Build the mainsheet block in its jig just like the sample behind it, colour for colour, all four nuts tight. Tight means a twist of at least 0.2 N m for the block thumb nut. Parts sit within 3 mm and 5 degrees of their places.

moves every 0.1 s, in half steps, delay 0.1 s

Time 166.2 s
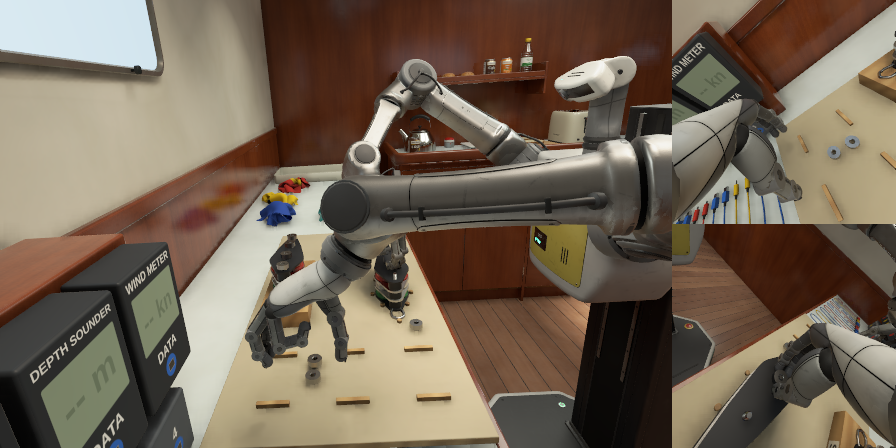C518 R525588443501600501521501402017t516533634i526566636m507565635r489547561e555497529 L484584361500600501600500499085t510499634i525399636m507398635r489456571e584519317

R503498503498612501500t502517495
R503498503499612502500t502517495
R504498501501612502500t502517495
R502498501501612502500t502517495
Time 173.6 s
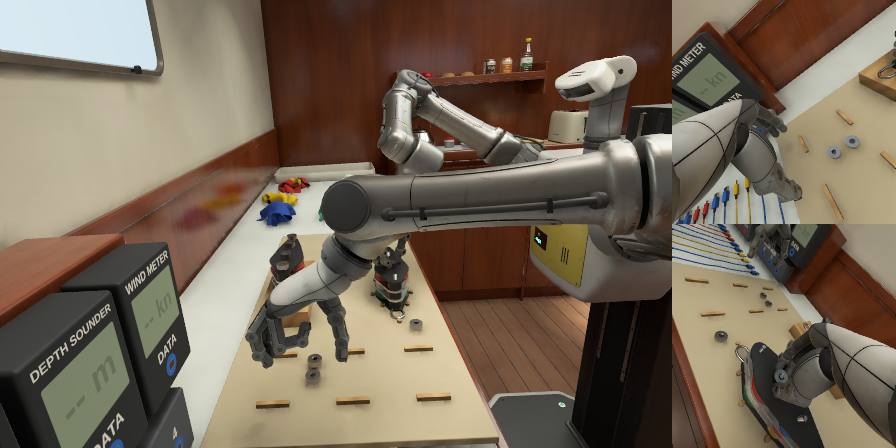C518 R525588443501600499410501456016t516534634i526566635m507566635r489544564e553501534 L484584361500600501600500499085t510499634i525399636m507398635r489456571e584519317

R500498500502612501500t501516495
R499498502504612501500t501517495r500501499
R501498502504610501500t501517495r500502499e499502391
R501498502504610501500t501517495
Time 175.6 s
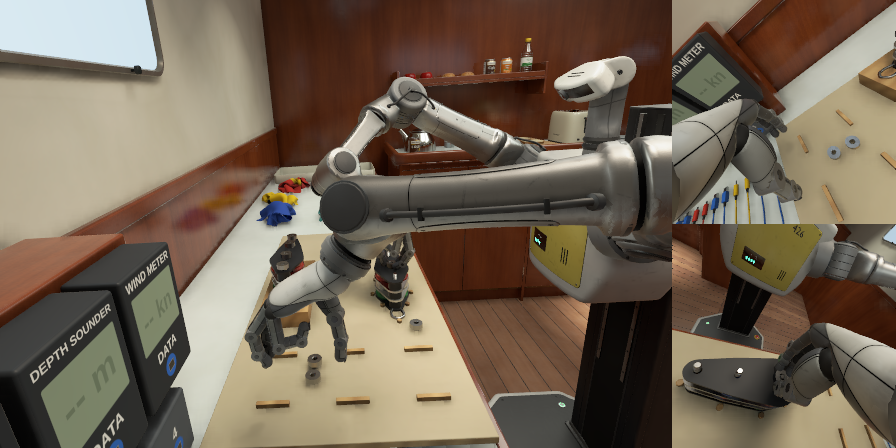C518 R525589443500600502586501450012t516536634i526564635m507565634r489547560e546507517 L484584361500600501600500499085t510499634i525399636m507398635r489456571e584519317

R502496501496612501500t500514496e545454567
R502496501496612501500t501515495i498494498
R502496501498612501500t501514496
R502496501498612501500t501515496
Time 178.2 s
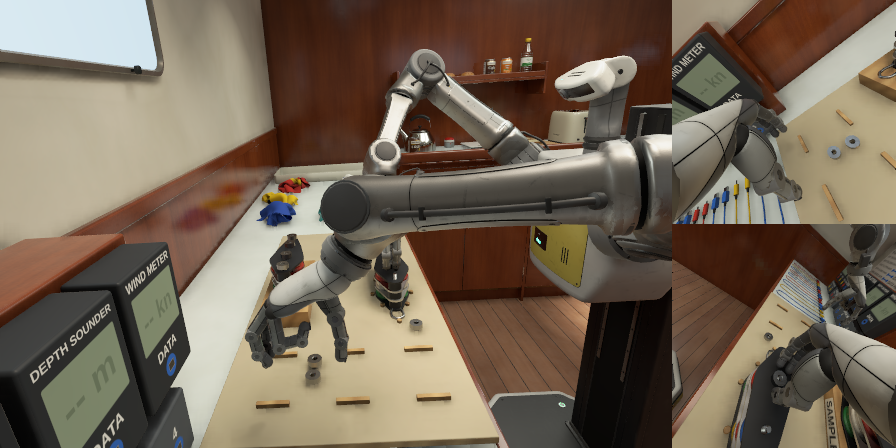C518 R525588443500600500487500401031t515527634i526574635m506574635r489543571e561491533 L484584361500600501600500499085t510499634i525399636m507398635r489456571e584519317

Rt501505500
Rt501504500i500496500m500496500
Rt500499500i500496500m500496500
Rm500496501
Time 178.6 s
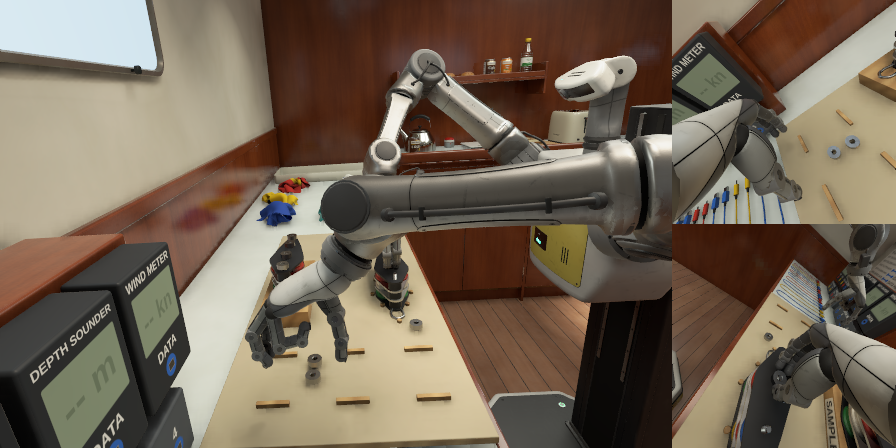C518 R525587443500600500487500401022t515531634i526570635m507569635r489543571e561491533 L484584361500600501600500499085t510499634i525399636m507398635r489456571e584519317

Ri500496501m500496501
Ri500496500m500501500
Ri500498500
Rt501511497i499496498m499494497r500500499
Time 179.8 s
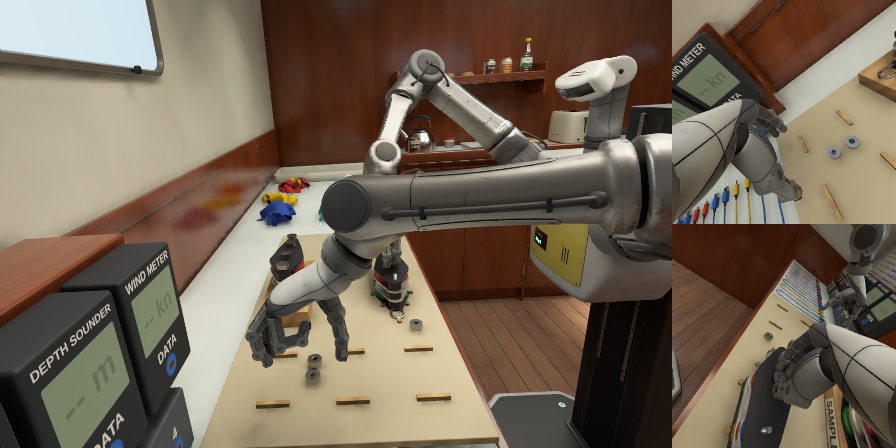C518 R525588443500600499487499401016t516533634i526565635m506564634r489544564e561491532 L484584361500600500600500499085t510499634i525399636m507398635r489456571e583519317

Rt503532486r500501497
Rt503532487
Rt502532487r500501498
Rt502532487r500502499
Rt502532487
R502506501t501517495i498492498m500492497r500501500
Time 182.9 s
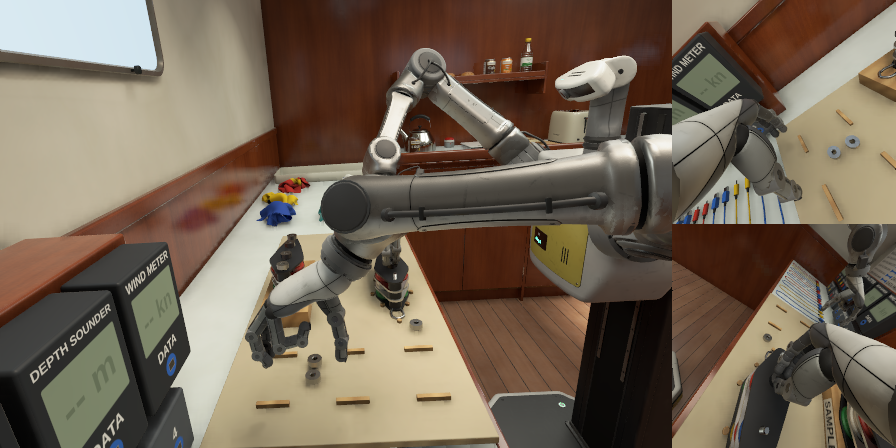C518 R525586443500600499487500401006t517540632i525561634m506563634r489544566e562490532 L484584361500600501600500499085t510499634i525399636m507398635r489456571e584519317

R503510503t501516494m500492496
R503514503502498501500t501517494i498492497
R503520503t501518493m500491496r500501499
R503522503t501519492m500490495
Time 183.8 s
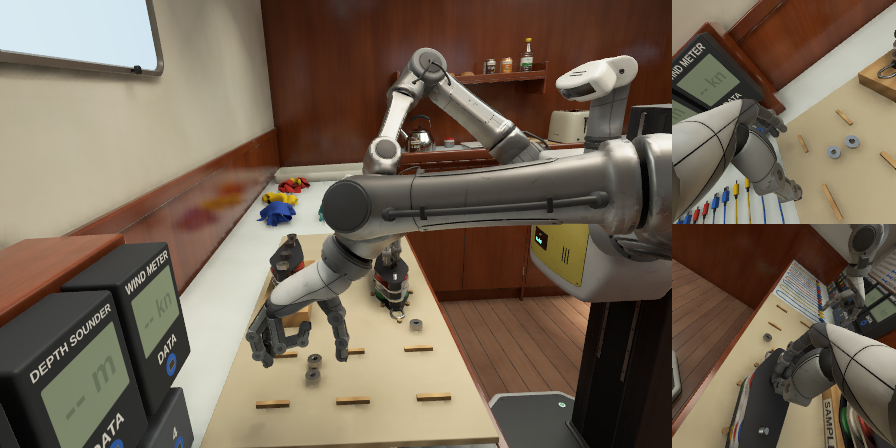C518 R525587442500600500487500401006t517539632i525560634m507563634r489546562e561490532 L484584361500600501600500499085t510499634i525399636m507398635r489456571e583519317

Rt502525489r500500499
R503522505500522500500t503526488i498488495m499487493
R503522503500560500500t503527487r500500499
R503522503501588498500t503527488i497488495
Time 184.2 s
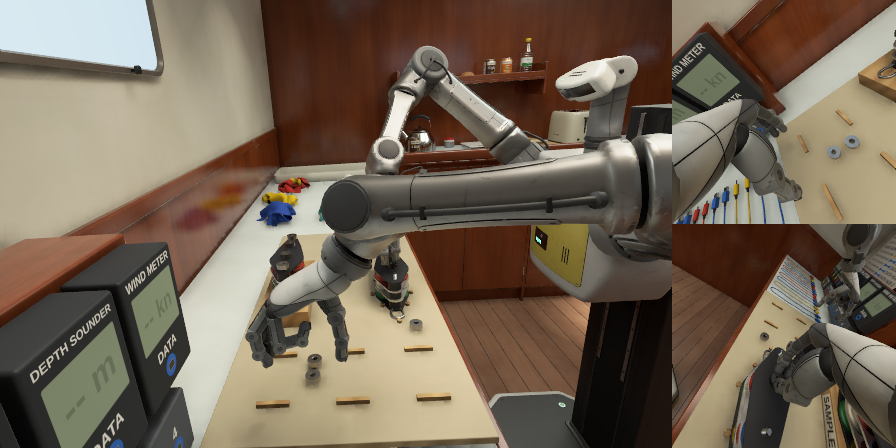C518 R525587443500600499475499403005t517539632i526560634m506562634r489546561e562489532 L484584361500600500600500499085t510499634i525399636m507398635r489456571e583519317

R503522503501598498500t503527488
R504520501502600501500t503527488m500488494
R504520501502600501500t503527488e550456375
R503520503502578501500t503527488e531478403
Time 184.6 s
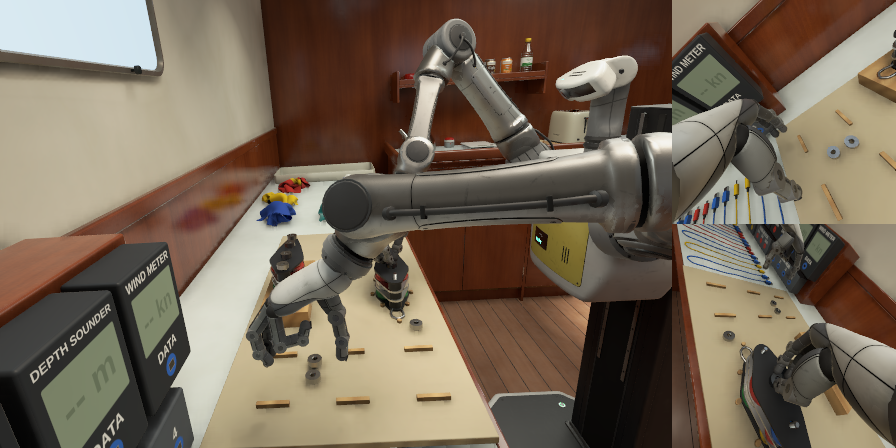C518 R525587443500600499418500443005t517539632i526560634m505562633r489546561e574476516 L484584362500600500600500499085t510499634i525399636m507398635r489456571e583519317

R503520503504540501500t503528487e505498449
Rt503528488e489508480
Rt503528488
Rt503528488
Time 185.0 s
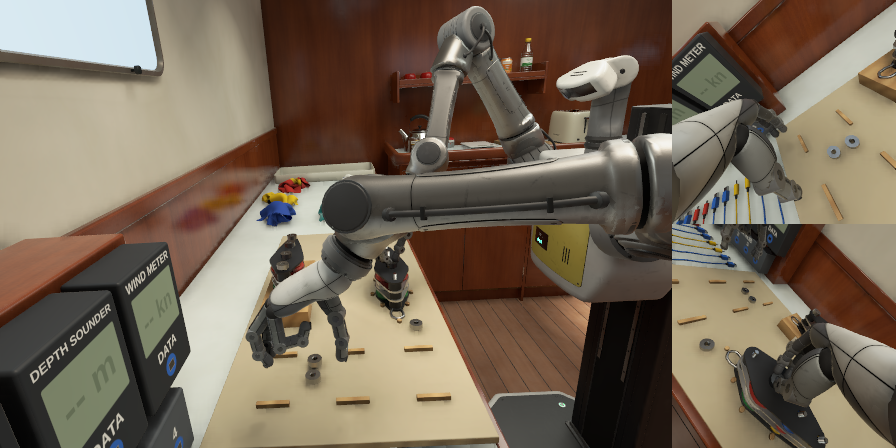C518 R525587443500600500406500465005t517539632i526560634m506562634r489546561e580471504 L484584361500600501600500499085t510499634i525399636m507398635r489456571e583519317

Rt502524490i497491497m500490495 Lt500497500i500503500m500503500
R504518501t500510496i499500499m501499498r500498504 Lt501494500i500506500m500507500
R504516501t498492501i500511501m501510501r500499507e480512504 Lt501491500i500509500m500510500
R504512501t497485502i501514501m501514501r500498509e479512508 Lt502490500i500511500m500511500
R502508501t497483502i501517502m500514502r500499507e483510508 Lt502489500i500511500m500511500
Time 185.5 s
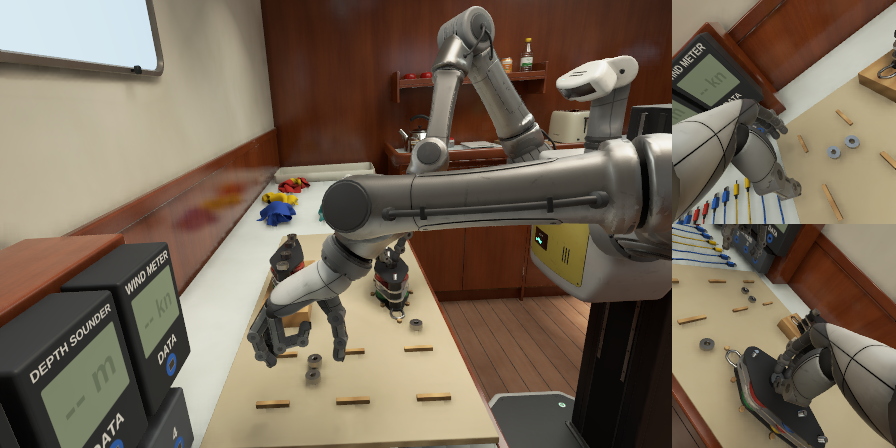C518 R525587443500600500406500465007t517540632i526562633m506564633r489545564e580472504 L484584361500600500600500499073t511494634i525405636m507405635r489456571e583519317

R504500501500502500500t497481503i499511501m500507501e490506505 Lt502490500i500511500m500511500
R508494502500474500500t497481503i499504501m500501501e468520557 Lt502490500i500505500m500505500
R508486502500428500500t497483502i499499500e449540610 Lt500497500i500505500m500505500
R500480506498396499500t500500501i500498500m500499500e457540608 Lt500498500m500503500
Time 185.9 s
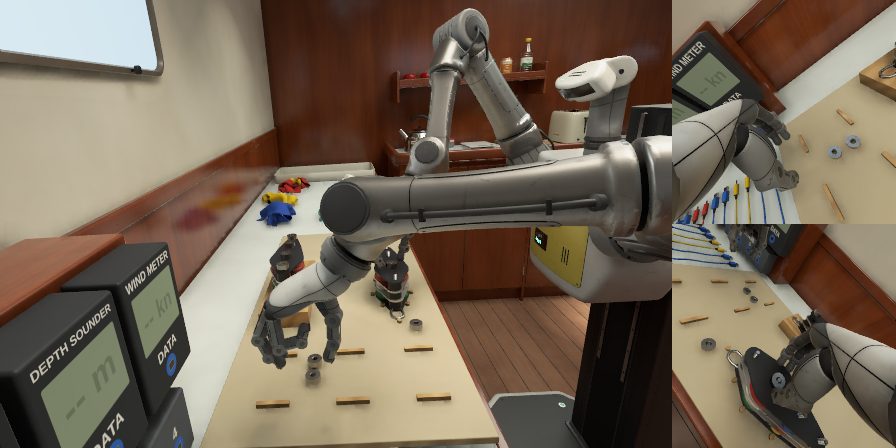C518 R525586442500600501409501459039t514523634i526578635m507577635r489544571e577473510 L484584361500600501600500499048t513481634i525418636m507418635r489456571e583519317

R499478504496384501500t501506500 Li500501500m500501500
R502480501498382499500e469530528 Lt500494499i500503499m500503499r500500499
R502488501498380499500e458536502 Lt500498500i500501500m500501500r500500501
R501496502501382498500e432562503 Lt500497500i500502500m500502500r500501500
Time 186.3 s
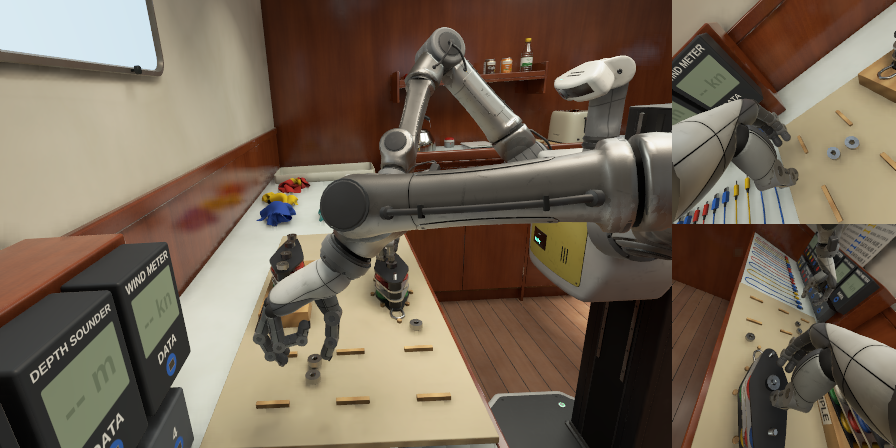C518 R525582442499600500467500406037t514523635i526576635m507576635r489544571e571480525 L484584362500600500600500499043t514479634i525420635m507420635r489456571e584519317

R501498502499382498500t500501500e409594513 Lt500501500i500499500m500499500r500500501
R499502510501384498500e411596490
R497502510501382498500e427578451 Lt500501500i500499500
R501500502502382499500e440562420
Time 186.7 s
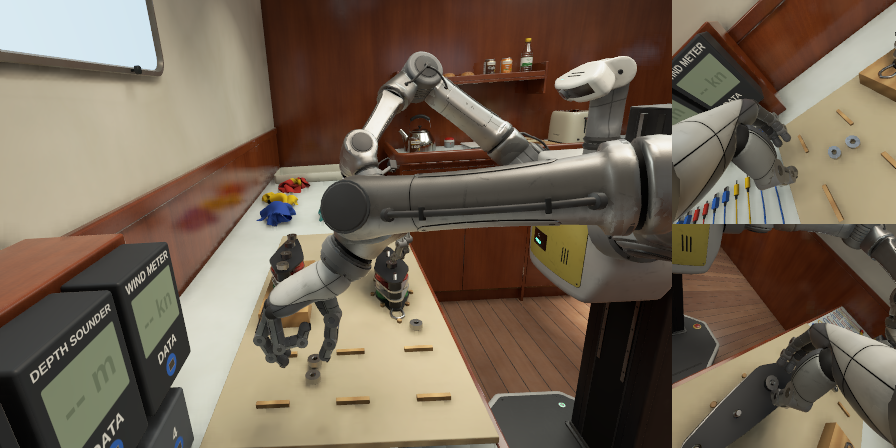C518 R525582443499600500551500414035t514525634i526576635m507576635r489544571e556494526 L483584361500600500600500499040t514477634i525421635m507421635r489457572e584519317

R504498499502382499500
R504500499502382499500e468544399
R501500502502382499500
R501498502504382499500
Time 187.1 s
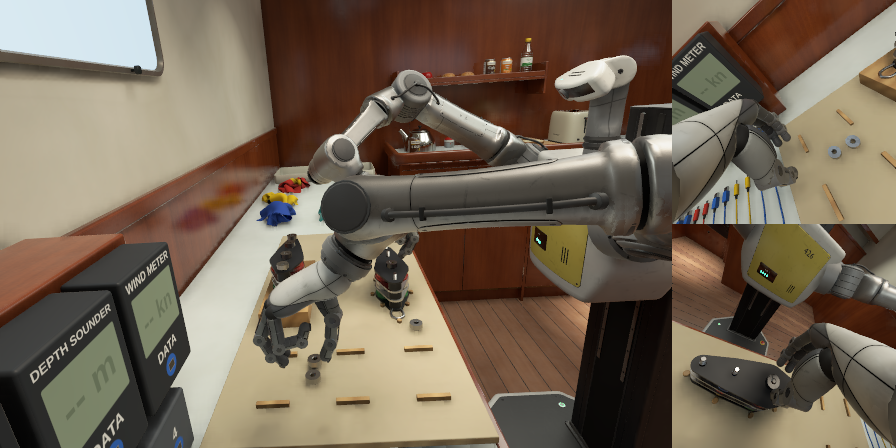C518 R525582443499600498599501484035t514525634i526576635m507576635r489544571e547505509 L484584361500600501600500499041t514478634i525421635m507420635r489456572e584519317

R504498501504382499500e508506409
R504500499504384501500e522486419
R504498499504382501500
R504498501504382501500e528472460 L503500511500498500500
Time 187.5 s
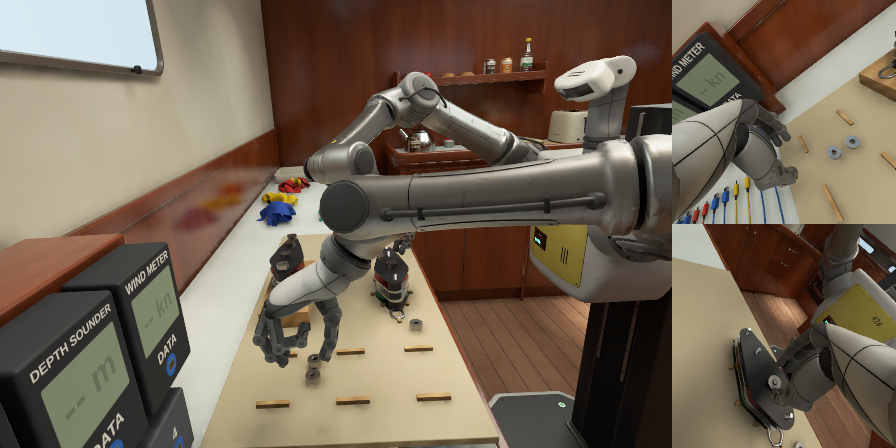C518 R525582443500600499576501565035t514525634i526576635m507576635r489544571e548505493 L484584361500600501600500499041t514478634i525421635m507420635r489456572e584519317

R501498502501382502500 L502508530500496500500
R501496502501382502500 L501516552500492500500
R501496502501382502500e526460518 L502520570500486500500
R501496502502382501500 L504524578499482502500
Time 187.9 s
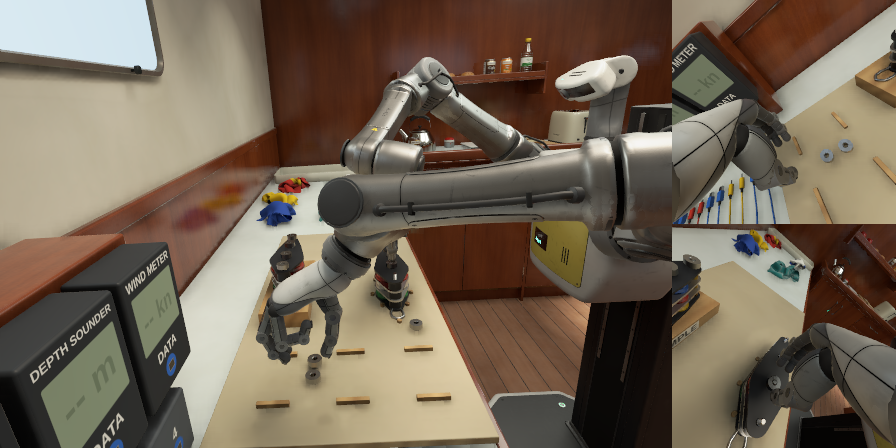C518 R525582443500600499499501600035t514525634i526576635m507576635r489544571e554498490 L484586367500600501600500503041t514478634i525421635m507420635r489456572e580518320

R504496501500382500500 L504526578498482501500
R500496515499406502500 L502522570498486499500
R491494539499450502500 L503516553500492500500
R481492565499478502500 L503508532500496500500
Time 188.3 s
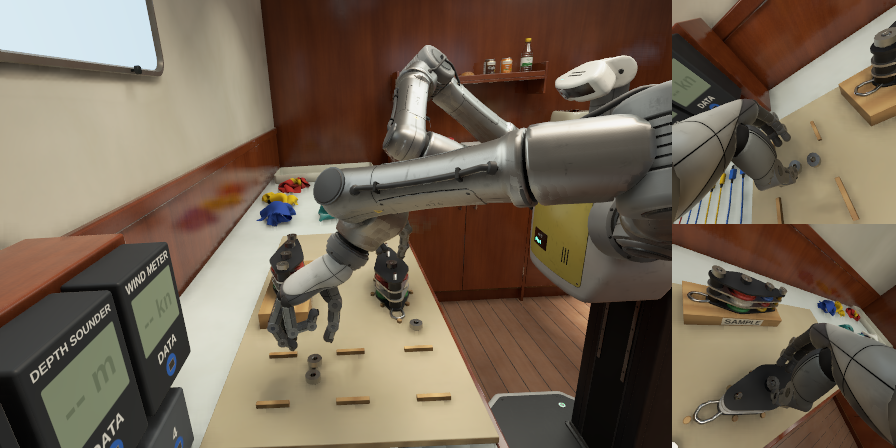C518 R525582444501600500427501568035t514525634i526576635m507576635r489544571e557491502 L484592382500600500599500515041t514478634i525421635m507420635r489456572e570515329

R472492586499486502500
R468490599500486500500
R469490605500484500500
R469490605500482500500
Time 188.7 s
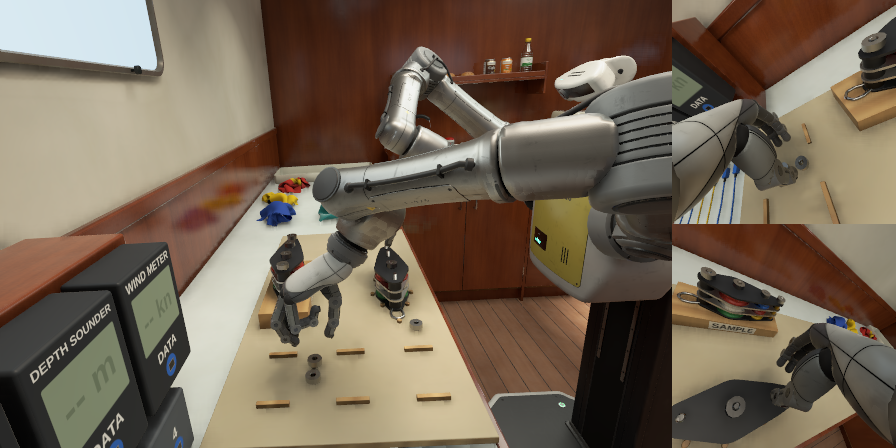C518 R519581461500600500418500557035t514525634i526576635m507576635r489544571e558491521 L484593386500600500599500517041t514478634i525421635m507420635r489456572e568515331

R471492606500482500500
R475492605502480501500e537516607
R481492607502480501500e546518605 Le496496507
R489490607500480500500e553526610
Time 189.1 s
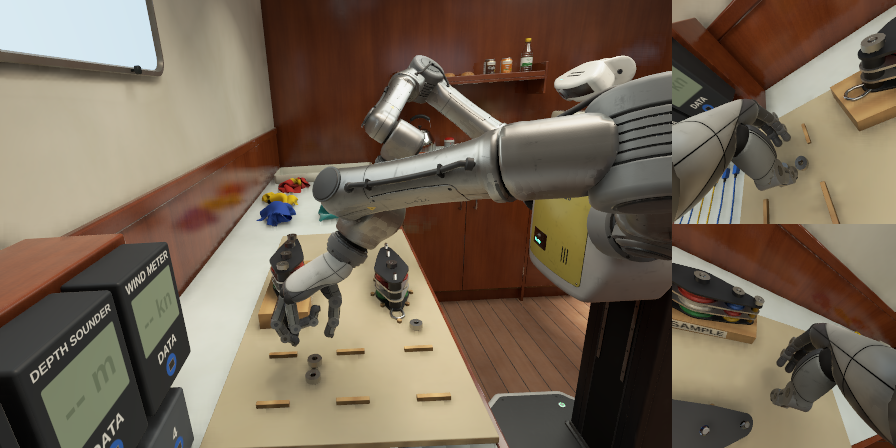C518 R512579483500600500411500545035t514525634i526576635m507576635r489544571e565493546 L484593386500600500599500516041t514478634i525421635m507420635r489456572e568515331

R499490608499478502500e561532610
R507492609499478502500e573536607
R518490608500480500500e581540599
R525490605500480500500e587544593
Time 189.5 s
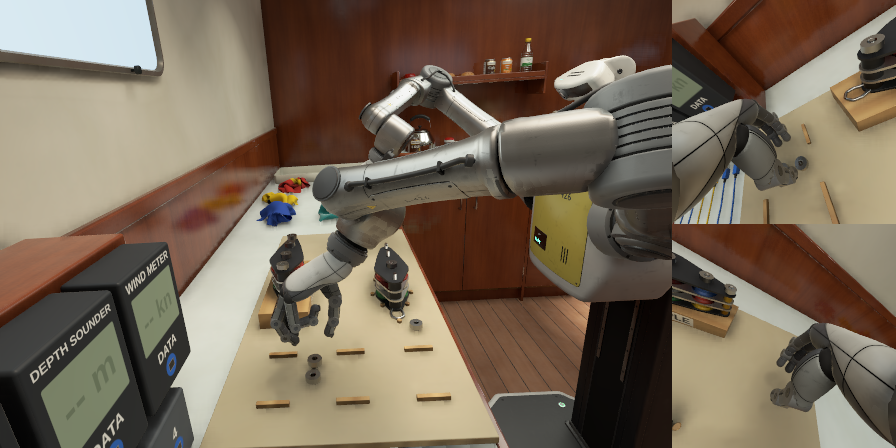C518 R510577507500600500404500530035t514525634i526576635m507576635r489544571e579500570 L484593386500600500599500516041t514478634i525421635m507420635r489456572e568514331

R532490603500480500500
R537492601500480500500
R541492602500482500500
R531494578501486498500
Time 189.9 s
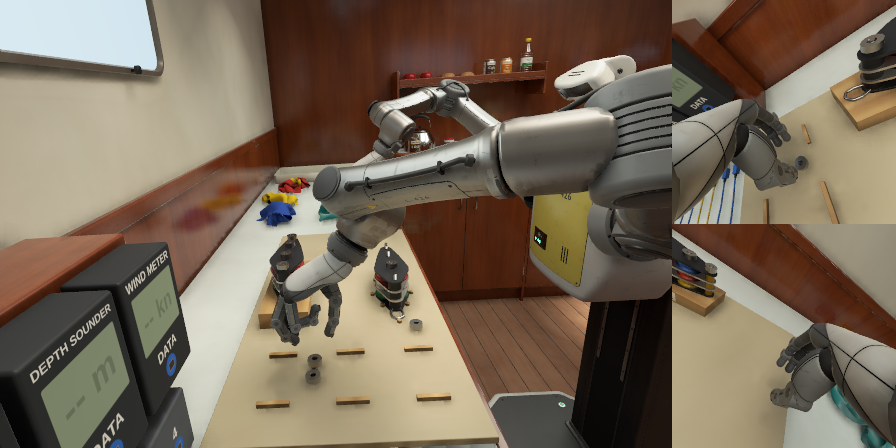C518 R516576529500600500401500515035t514525634i526576635m507576635r489544571e600511590 L484593386500600500599500516041t514478634i525421635m507420635r489456572e568514331

R516496536
hold
R499498496502500501500
hold
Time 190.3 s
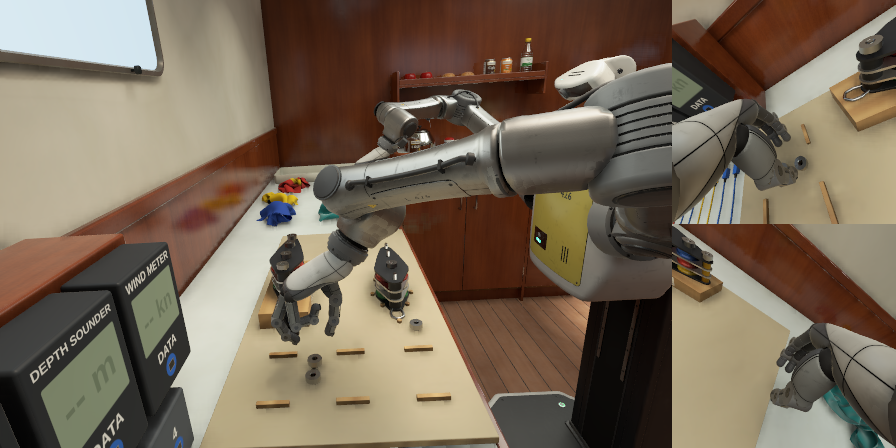C518 R521575539500600500400500508035t514525634i526576635m507576635r489544571e610517596 L484593387500600500599500516041t514478634i525421635m507420635r489456572e568514331

hold
hold
hold
R501496496
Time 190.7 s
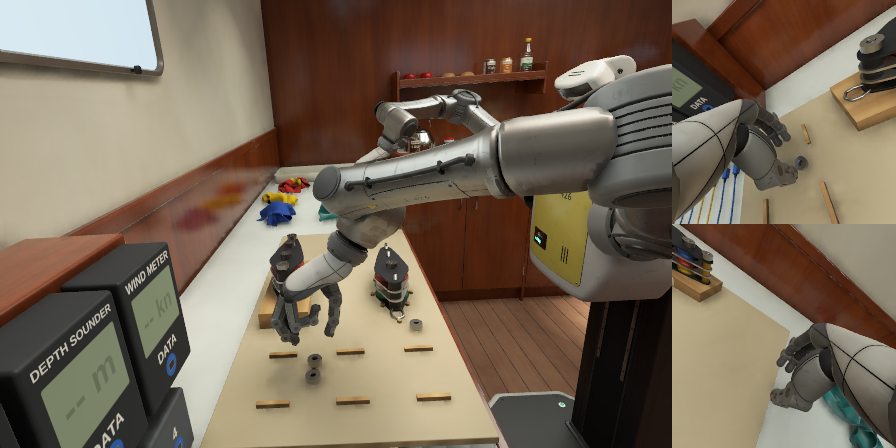C518 R520575539500600500400500508035t514525634i526576635m507576635r489544571e610517596 L484593387500600500599500516041t514478634i525421635m507420635r489456572e568514331

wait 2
R502498499 L502498499
hold
R505498506
R517494541500494500500
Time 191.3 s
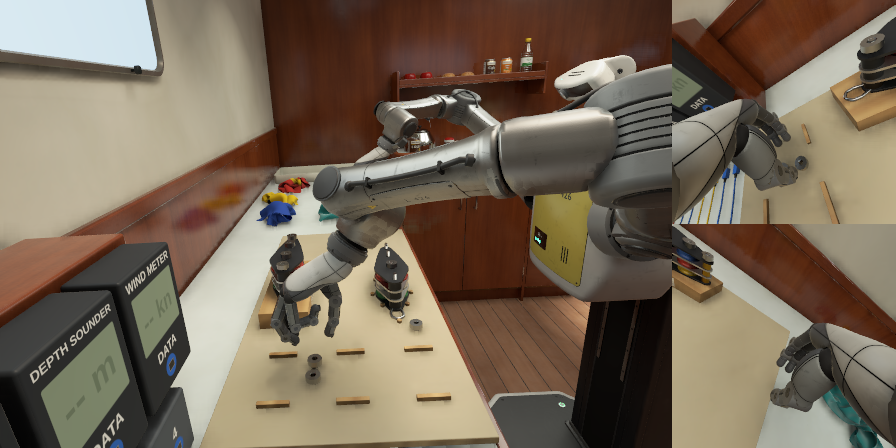C518 R520575539500600500400500508035t514525634i526576635m507576635r489544571e610517596 L484593386500600500599500516041t514478634i525421635m507420635r489456572e568514331

R530492574500490500500
R534494577500490500500
R525496555500492500500
R510496528
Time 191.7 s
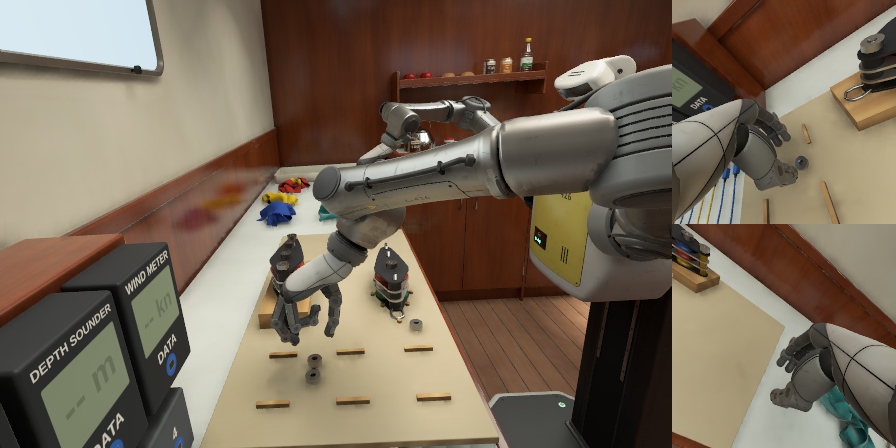C518 R525574551500600500400500503035t514525634i526576635m507576635r489544571e622524601 L484592387500600500599500516041t514478634i525421635m507420635r489456572e568514331

hold
hold
hold
R504498499 L502514499t500499500i500501500m500501500
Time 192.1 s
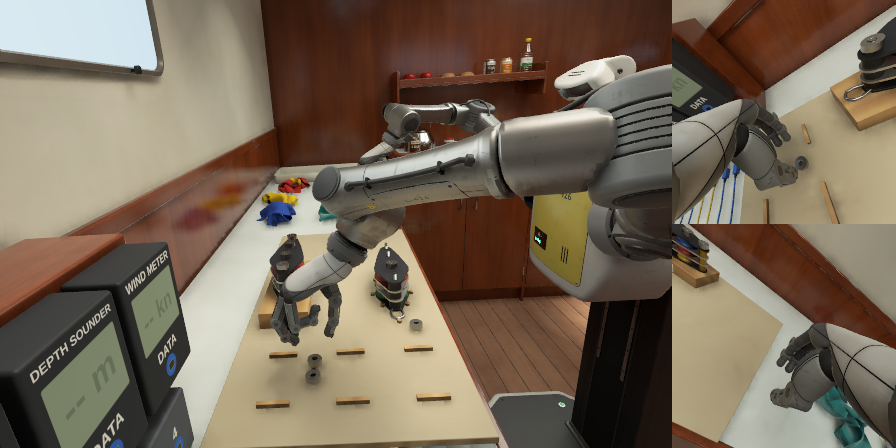C518 R526574555500600500400500501035t514525634i526576635m507576635r489544571e625526601 L484593386500600500599500516041t514478634i525421635m507420635r489456572e568514331

L502532499t501496500i500505500m500504500
L501546498
L501546498t501496500i500505500m500504500
L502538499t500497500i500505500m500504500
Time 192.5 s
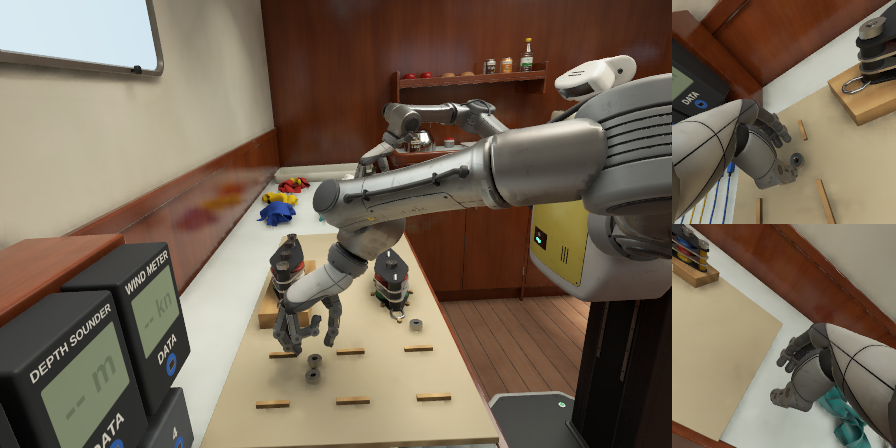C518 R526574555500600500400500501035t514525634i526576635m507576635r489544571e625526601 L484599386500600500599500516035t514475634i525425635m506423635r489456572e566516332

L504526501t500497500i500505500m500504500
L504514501t500497500i500505500m500504500
Lt500497500i500505500m500504500
Lt500497500i500505500m500504500
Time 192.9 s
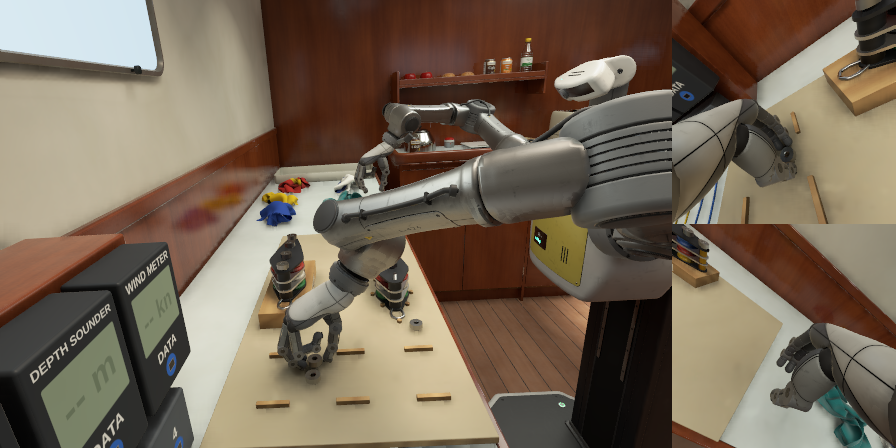C518 R526574555500600500400500501035t514525634i526576635m507576635r489544571e625526601 L484605387500600500599500516026t515471634i525430635m506428635r489456572e564519332

Lt501497500i500505500m500504500
Lt501496500i500501500m500504500
Lt500501500m500504500
Lt500499500i500502499m501500500
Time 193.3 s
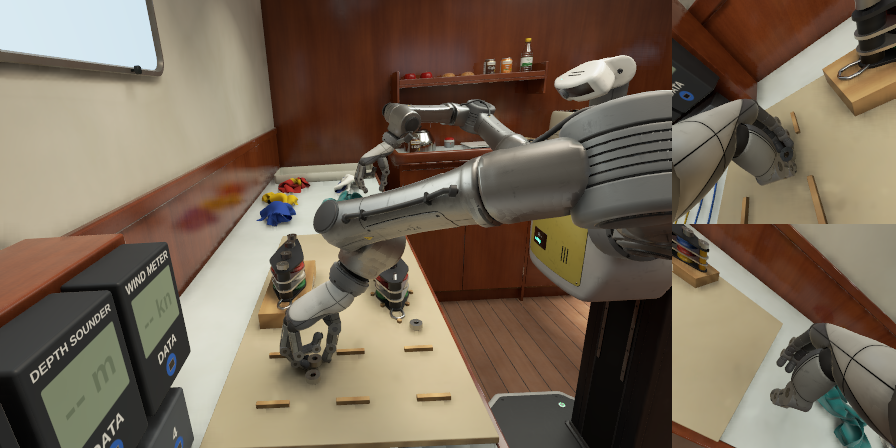C518 R526574555500600500400500501035t514525634i526576635m507576635r489544571e625526601 L484605387500600500599500516020t515470634i526434636m506433635r489456572e564519332

L502496501t500494499i499505499m500501499r500500499
L508482509500498500500t501488497i499507498m500503498r500500497
L516468524500496500500t501491498i499505499
L533462551500492500500t501491498r500500497
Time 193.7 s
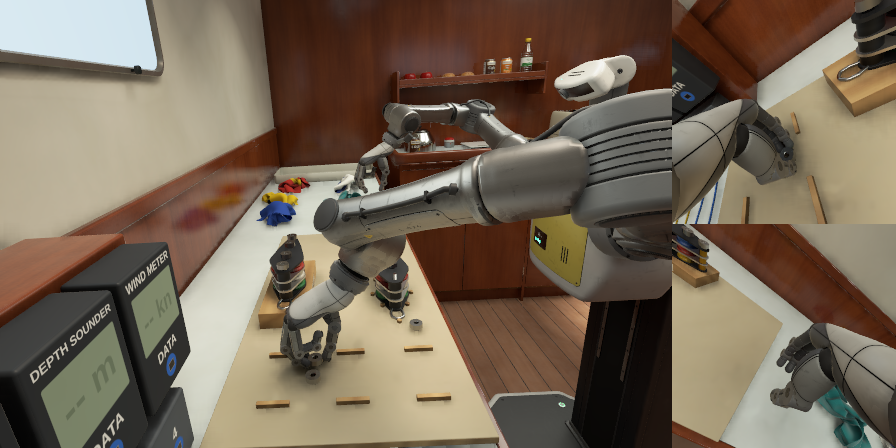C518 R526574555500600500400500501035t514525634i526576635m507576635r489544571e625526601 L484604387500600500599500517019t515469634i526435636m507433635r489456571e564518332

L548462579500488500500t501490497i499506498r500500497e482464547
L552462591500486500500t501490498i499507498m500504499r500500497e476458560
L554464591498484499500t501488497m500505498r500500497e474460567
L556464592498482499500t501487497i498508498m500506498r500499497e472462573
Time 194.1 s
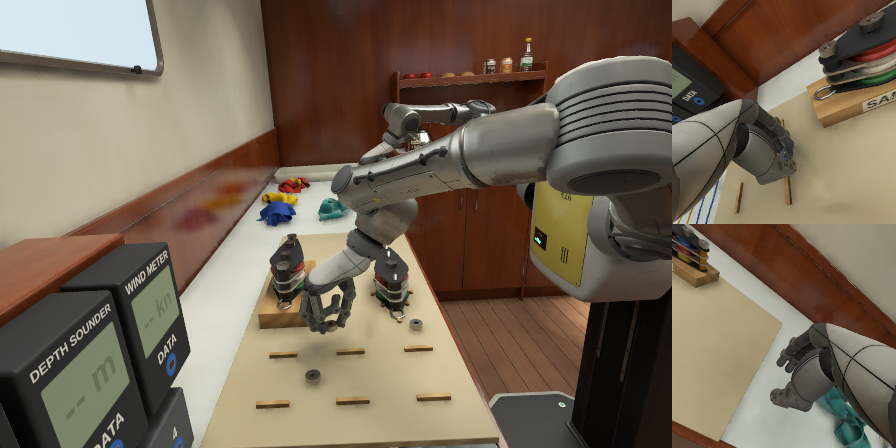C518 R526574555500600500400500501035t514525634i526576635m507576635r489544571e625527601 L493596402499600501597501524018t516468634i526435636m507433635r489456567e562511340

L556464592500482500500t501487496i498508497r500499497e472464579
L556464592501482498500t501486496i498509497m499507498r500499497e475462584
L554464591501482498500t501486496r500499497
L554464591499482498500t501485496
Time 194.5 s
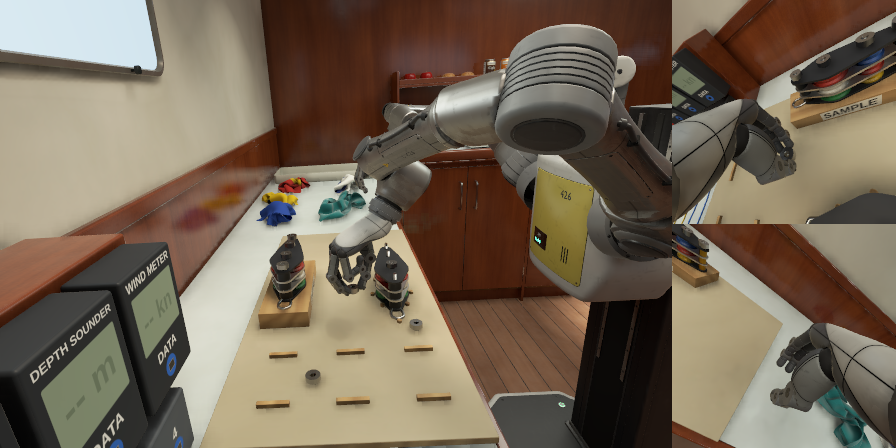C518 R526574555500600500400500501035t514525634i526576635m507576635r489544571e625526601 L504589422499600500593501537017t516468634i526435636m507434635r489455563e557502356

L555464589501482498500t501485496r500499498
L557464590500484500500t501485496r500499499
L557466590500484500500t501485496e500472600
L555476589501486498500t501486496e501478602
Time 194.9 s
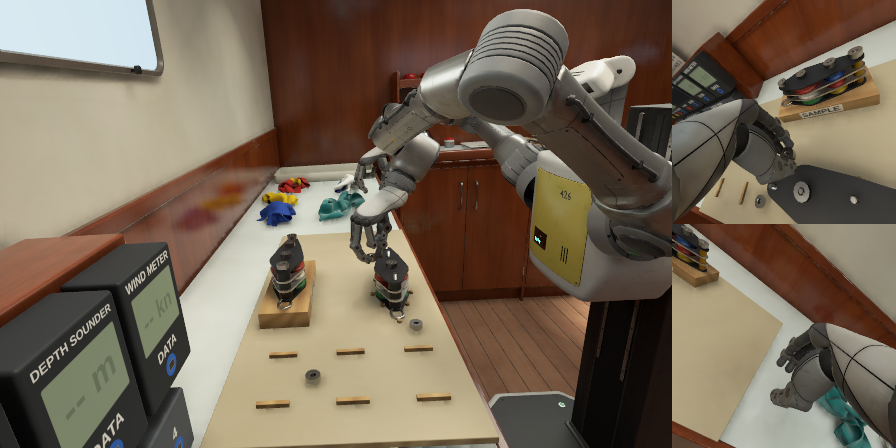C518 R526574555500600500400500501035t514525634i526576635m507576635r489544571e625526601 L515581441499600500587501549017t516468634i526435636m506435635r489454560e554496376

L550490584501488498500t501486496
L532516553t501486496
L514536523500498500500t501485496
L506530502t501485496
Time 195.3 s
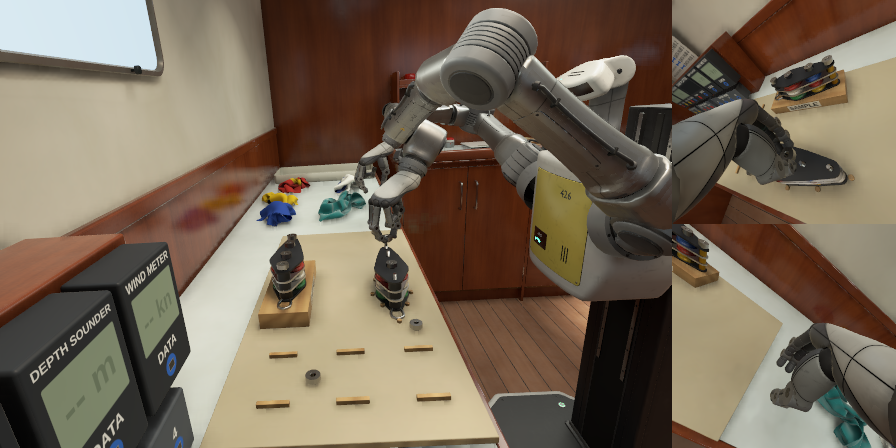C518 R526574555500600500400500501035t514525634i526576635m507576635r489544571e625526601 L525580458500600500582501557017t516468634i526435636m506435635r489454560e554493395

Lt501486496
Lt501486496
Lt500486496
Lt500486496
